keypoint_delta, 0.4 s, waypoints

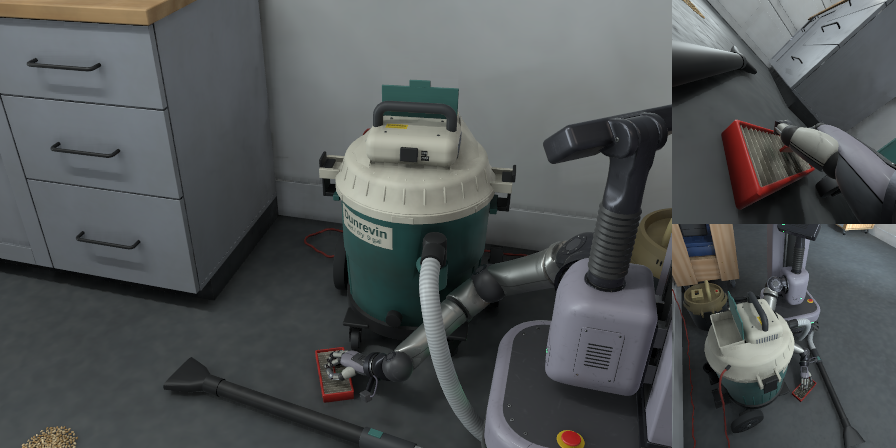R -31 1222 1248, -33 92 22, -67 -39 63, 9, tips 44 68 72, 18 89 104, 4 90 105, -11 90 102. Camera 1240, -2 52 85, 100 4 0

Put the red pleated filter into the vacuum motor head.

R546488484522506482525516477t500500501i500500500m499498501r501501500
